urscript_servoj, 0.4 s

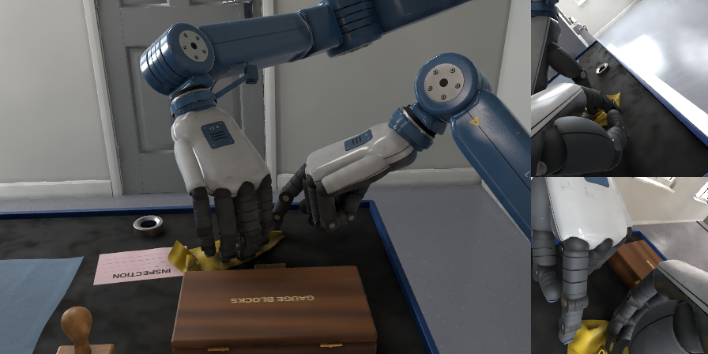R joints 69 6 -71 62 99 -81 -66, 723 152 20, -5 -2 -100, -46 89 1, 0, tips 22 58 174, 29 78 176, 6 79 176, -18 78 173, -40 80 155. L joints 19 30 -36 134 11 -95 42, 591 127 5, 8 -1 -100, -99 9 -8, 0, tips 47 -111 134, 41 -156 172, 8 -57 90, -14 -54 83, -31 -53 77. Torso joints 467. Camera 702 853 453, -1 -90 -43, -100 3 -2
servoj([1.2117, 0.0975, -1.2425, 1.0780, 1.7325, -1.4099, -1.1524]) # right
rq_move(255) # right
set_thumb([0.022, 0.058, 0.174]) # right
set_index([0.029, 0.078, 0.176]) # right
set_middle([0.006, 0.079, 0.176]) # right
set_ring([-0.018, 0.078, 0.173]) # right
set_little([-0.040, 0.080, 0.155]) # right
servoj([0.3346, 0.5207, -0.6307, 2.3362, 0.1881, -1.6596, 0.7380]) # left
rq_move(255) # left
set_thumb([0.047, -0.111, 0.134]) # left
set_index([0.041, -0.156, 0.172]) # left
set_middle([0.008, -0.057, 0.090]) # left
set_ring([-0.014, -0.054, 0.083]) # left
set_little([-0.031, -0.053, 0.077]) # left
set_torso([0.467])

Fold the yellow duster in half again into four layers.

servoj([1.2114, 0.0960, -1.2435, 1.0739, 1.7323, -1.4116, -1.1537]) # right
rq_move(244) # right
set_thumb([0.022, 0.053, 0.176]) # right
set_index([0.029, 0.080, 0.177]) # right
set_middle([0.006, 0.081, 0.177]) # right
set_ring([-0.018, 0.076, 0.173]) # right
set_little([-0.040, 0.079, 0.155]) # right
servoj([0.3395, 0.5171, -0.6323, 2.3274, 0.1982, -1.6680, 0.7333]) # left
set_index([0.041, -0.154, 0.173]) # left
